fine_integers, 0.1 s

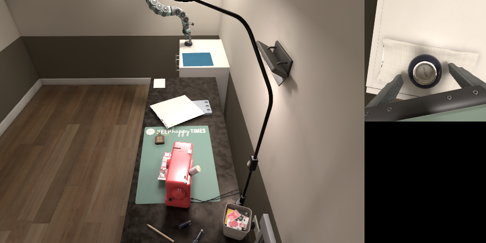R 473 -36 55, 17 6 -98, 40 -92 1, 110. Base. Camera 422 -2714 1148, -1 76 -65, 100 0 0
47323,-3600,5514,-30377,-6338,-2761,11000,0,0,0

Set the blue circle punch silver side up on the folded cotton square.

47075,-3591,10423,-30430,-6339,-2070,11000,1,-4,1
